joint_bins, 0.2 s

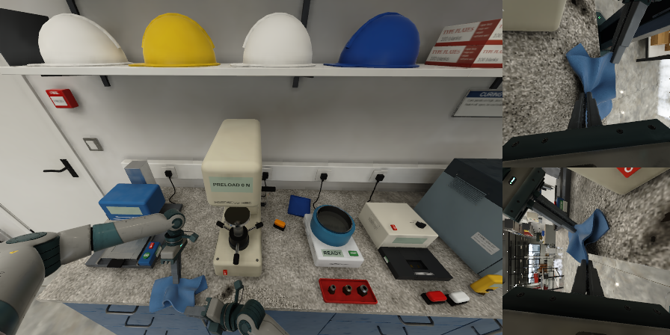R joints 2 8 -55 101 40 -41 52, 344 234 884, 16 87 -46, -8 -46 -89, 3. L joints 57 48 -88 94 84 -87 -43, 445 317 892, -43 0 -90, -90 0 43, 5. Torso joints 915. Camera 143 5 1658, 83 2 -56, 3 -100 0

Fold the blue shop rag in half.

139 136 124 128 148 124 119 0 128 128 128 128 128 128 128 0 128
